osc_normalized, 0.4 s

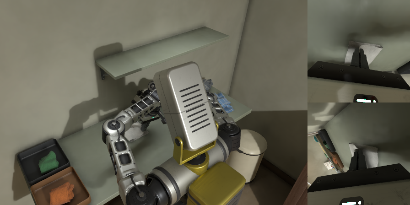R 552 -102 39, 4 73 -68, -4 -68 -73, 2. L 450 -103 41, 24 21 -95, 0 98 22, 2. Base. Camera -303 468 917, 61 -52 -60, -65 -76 0

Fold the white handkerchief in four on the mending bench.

[-0.010, -0.125, -0.071, 0.027, 0.006, 0.003, 0.91, -0.006, -0.076, -0.106, 0.119, 0.015, 0.033, 1.00, 0.000, 0.000, 0.000]
